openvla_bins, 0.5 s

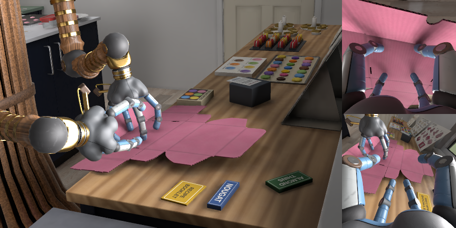R -120 49 1286, 50 2 87, 71 56 -42, 94, tips 0 -80 179, 80 0 179, -1 34 190, -32 3 190. L -113 54 1592, 21 94 26, -37 -17 91, 116, tips 0 67 179, 68 0 178, 0 -68 179, -68 0 179. Base. Camera 1411, -5 -94 -34

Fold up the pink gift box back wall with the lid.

146 154 146 145 133 135 123 128 128 128 128 128 128 128 128 128 128 128 128 126 127 128 119 138 107 151 128 128 128 128 127 128 128 128 128 128 128 128 128 128 128
